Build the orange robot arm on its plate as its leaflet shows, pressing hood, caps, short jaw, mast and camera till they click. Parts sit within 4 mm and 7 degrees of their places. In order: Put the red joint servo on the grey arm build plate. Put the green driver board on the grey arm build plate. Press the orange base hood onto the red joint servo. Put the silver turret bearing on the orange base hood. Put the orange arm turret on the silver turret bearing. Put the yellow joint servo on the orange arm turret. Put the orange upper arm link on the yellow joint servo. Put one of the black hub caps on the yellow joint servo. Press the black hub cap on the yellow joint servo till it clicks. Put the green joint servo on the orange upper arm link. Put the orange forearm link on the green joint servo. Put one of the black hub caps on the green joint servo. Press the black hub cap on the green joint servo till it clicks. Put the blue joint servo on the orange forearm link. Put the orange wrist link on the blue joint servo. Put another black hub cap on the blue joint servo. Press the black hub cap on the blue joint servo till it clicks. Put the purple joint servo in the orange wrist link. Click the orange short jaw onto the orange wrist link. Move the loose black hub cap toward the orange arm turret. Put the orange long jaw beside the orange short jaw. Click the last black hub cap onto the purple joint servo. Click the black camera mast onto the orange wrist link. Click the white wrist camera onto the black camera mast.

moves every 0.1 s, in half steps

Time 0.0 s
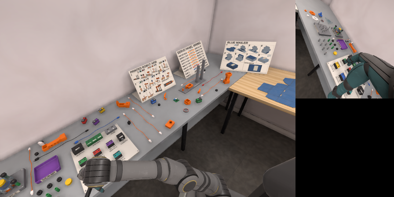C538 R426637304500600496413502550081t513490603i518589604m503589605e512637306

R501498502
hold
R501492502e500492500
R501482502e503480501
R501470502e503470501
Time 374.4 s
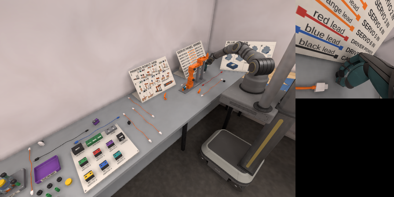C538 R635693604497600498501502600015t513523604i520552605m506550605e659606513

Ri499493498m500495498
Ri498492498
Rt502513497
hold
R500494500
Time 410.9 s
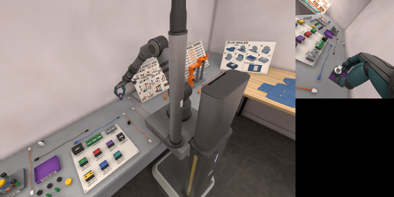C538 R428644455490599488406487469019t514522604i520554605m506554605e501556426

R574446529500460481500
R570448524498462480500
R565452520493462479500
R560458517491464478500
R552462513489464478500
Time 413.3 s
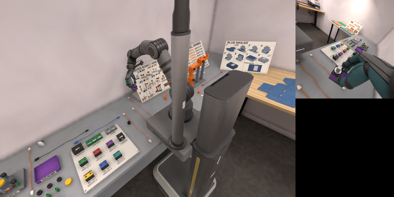C538 R454630455528594479434503425019t514522604i520554605m506554605e504560427

Rt501519494m498490496 B452499500
B457499500
B470500500
B487499500
B498494500
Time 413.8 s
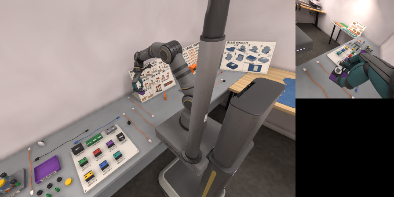C538 R466629439528594480434503425019t514522604i520554605m504554605e515560413

R496502508 B501485500
B501474500
B501464500
B501456500
B500448500
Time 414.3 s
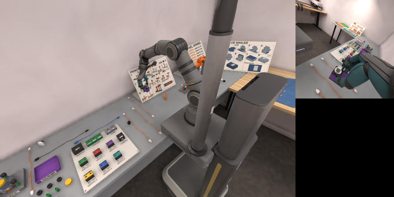C538 R477629449528594479434503425019t514522604i520554605m504554605e526560422

B500441500
B500436500
B501432500
B501429500
Rt500519494i499490497m500491497 B501427500
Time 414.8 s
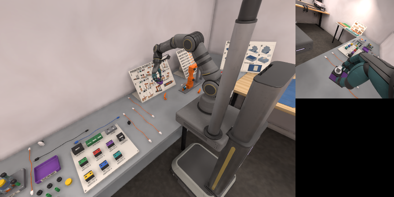C538 R503629470528594479434503425019t514522604i520554605m504554605e552560442

B500427500
B500428500
B500432500
B501436500
B501442500
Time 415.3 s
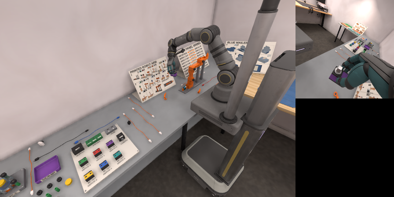C538 R531629492528594479434503425019t512522604i520554605m505554605e580560464

B501449500
B500457500
B500466500
B500476500
B500486500
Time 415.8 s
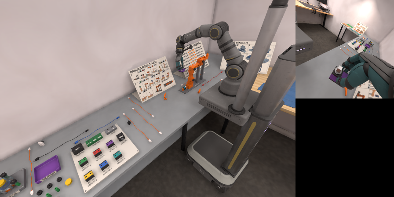C538 R547629504528594479434503425019t512522604i520554605m505554605e596560477

hold
hold
hold
hold
hold
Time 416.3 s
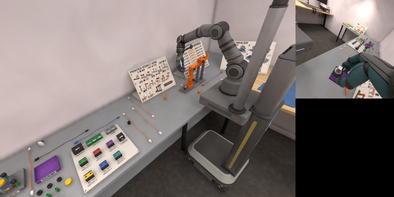C538 R548629505528594479434503425019t512522604i520554605m505554605e597560478

R504496526512492505500
R507494550526484511500
R510486574535478512500
R510478581537476512500
R517470581536474508500
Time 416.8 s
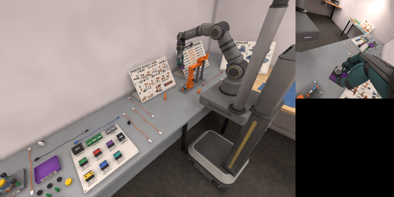C538 R549628515524597496441511420019t512522604i520554605m505554605e597560479

R524466576535472506500
R538462568534470502500
R547460563531468499500e505492490
R558458559527466494500e498494488
R566458557524464490500e492496488
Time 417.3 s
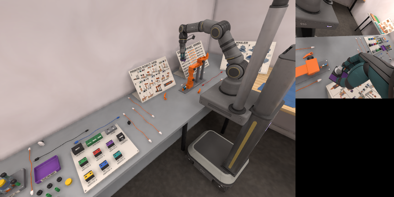C538 R558619533518594529462534414019t512522604i520554605m505554605e598559478

R575462554519462486500t503519494m500490495e493498492
R581466550514460483500e492502494
R585472545509460481500e484506496
R588476540504460478500e477512499
R588484535497460478500e471518503
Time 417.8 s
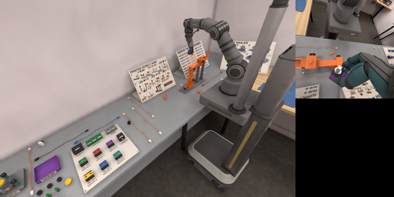C538 R576612544518588544495545411019t514522604i520554605m505554605e596560476

R586492534493462477500e468524510
R581502531488464476500e467530516
R574508529485464478500e469534520
R569516527483464478500e470538524
R565520528481464479500e472540525
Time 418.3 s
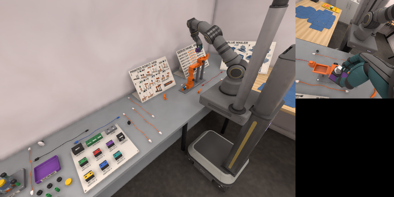C538 R595612551520589541528535411019t514522604i520554605m505554605e589566480

R560526525479464479500e475542529
R556530525476466482500e476546530
R549538523474468483500e478550530
R541542519474470485500e479550527
R529544514477472486500e479548519
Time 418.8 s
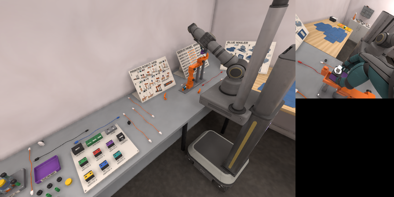C538 R607620556523593529554512417019t514522604i520554605m505554605e584577487

R517542507482478489500e478542511
R508528504e485528505
R503514501495494497500t500519495m499491497
R502502499
R502498499500500500500
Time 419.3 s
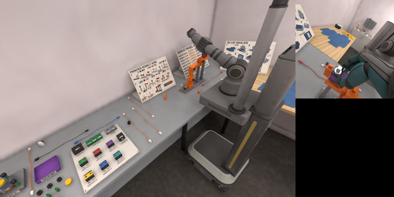C538 R609626556525594523563503423019t513522604i520554605m505554605e581583488

hold
hold
R500502500t502520494
R499506498502502499500e491510499
R499508498e489512497
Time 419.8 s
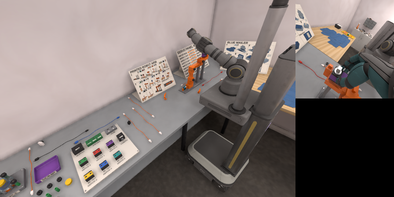C538 R610626556525594524563503422019t512522605i520554605m504554605e581583488

R499508498502502499500e487514498
hold
hold
R502502499
R502504499e495510504
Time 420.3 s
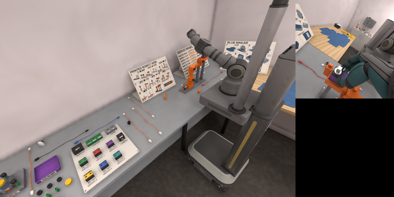C538 R609627556526594524562503422019t512522605i520554605m504554605e579585488

Re492514502
R501504502
R501504502
R503506501
R502508499499502498500
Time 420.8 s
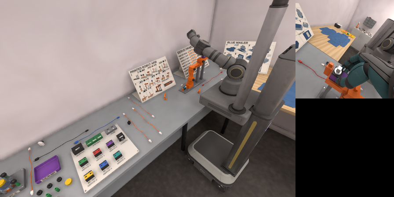C538 R610628556526594524562503422019t512522605i520554605m504554605e578587488

R500510500
R499512498
R500512500500502500500
R502512499
R502510499
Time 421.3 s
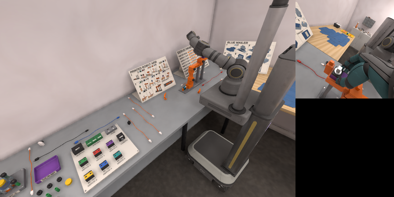C538 R610631556527593524561503421019t512522605i520554605m504554605e577588488

R502508499
R500506500
hold
R500502500
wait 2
Rt502515496i499492498m500493498
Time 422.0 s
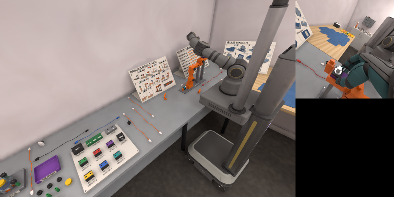C538 R610632556527593524561503421019t512522605i520554605m504554605e577589488

Rt501505499i500497499m500498499
R501502502t500499500i500501500m500501500
Rt500499500i500502500
Rt500499500i500502500m500502500
Rt500498500i500503500m500503501
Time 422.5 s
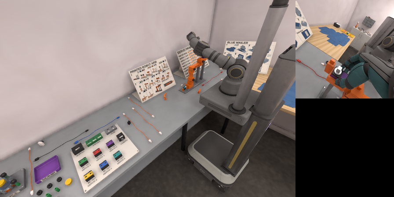C538 R610632556527593524561503421024t513519605i521556605m504555605e577589488

Rt500495500i500506500m500507501
Rt500494500i500508500m500511501
Rm501512500
R500496500t500498500m501505500
R497482499m501500500
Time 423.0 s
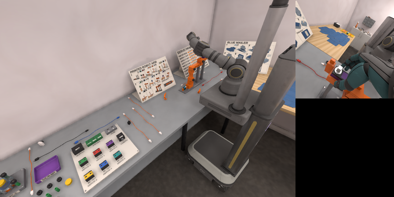C538 R610632556527593523561503421039t512514605i521564605m505566605e577589488

R495468497
R494460495
R494460495
R497472497i499500500
hold
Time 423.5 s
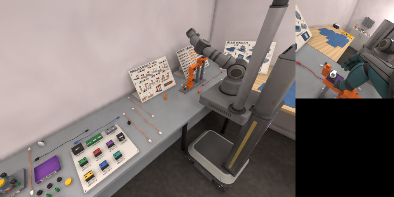C538 R608625555527593524561503421038t512514605i520564605m506565605e578586488

R500496500
hold
hold
R503494501504514505500i500501500m500501500
R504492501507530510500
R508488500508542512500
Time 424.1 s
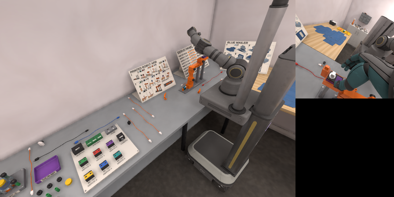C538 R608624555526594523551507415039t512514605i520565605m506565605e580585489

R507490496508544512500
R506490494508542512500
R506490492508542512500e529480512
R505490488506542513500e538464507
R504488486506544513500e542454502
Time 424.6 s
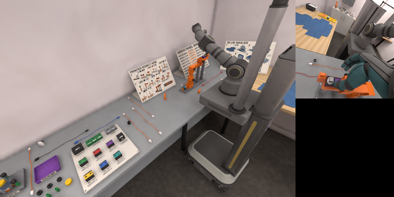C538 R609622553525595520519516403039t512514605i520565605m506565605e586582493

R498486482506544513500e541452496
R496486480506544513500e533458492
R490486476504544511500e525462486
R487486471504544511500
R481486464501544510500
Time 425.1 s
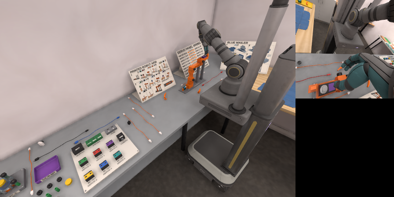C538 R607619548522596516483520403039t512514605i520565605m506565605e593572491

R474484458500544508500
R466486452499544509500
R458488444498544507500
R448492432497544505500
R436498423496544501500
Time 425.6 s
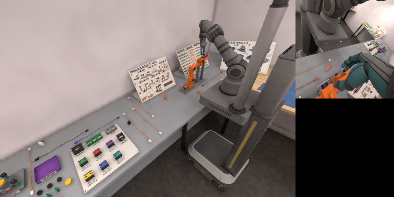C538 R598616535522597508450518415039t512514605i520565605m506565605e592564481

R429514413493542498500
R431530412492538494500
R454526439492526496500
R478514471
hold
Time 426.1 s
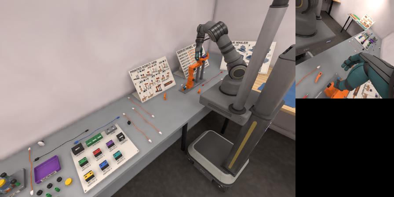C538 R587620521525597499433517427039t512514605i520565605m506565605e590558467

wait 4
R503498501
hold
hold
B497498500
R501500502 B489491500
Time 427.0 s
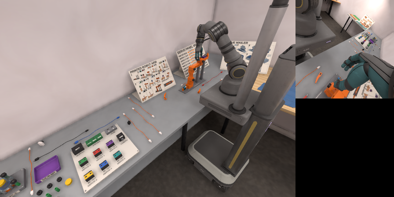C538 R587620521525597499434516427039t512514605i520565605m506565605e591558467

B477482500
R508498500500500500500 B466473500
B458467500
B453463500
B451462500
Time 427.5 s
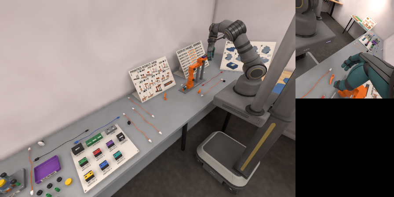C538 R612620515525597499434516427039t512514605i520565605m506565605e612558461

B453464500
B460469500
B469476500
B481485500
hold
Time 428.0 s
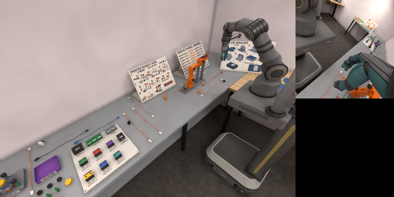C538 R632620510525597499434516427039t512514605i520565605m506565605e635558455

hold
hold
hold
hold
hold
hold
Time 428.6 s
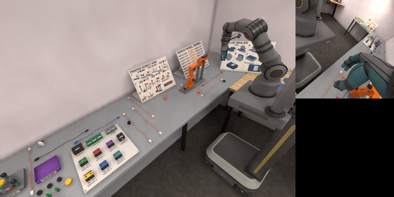C538 R631620510525597499434516427039t512514605i520565605m506565605e635558455

R491524499504514505500
R484550495505528511500
R472582492506538513500
R467598494506540513500
R462608499506540513500
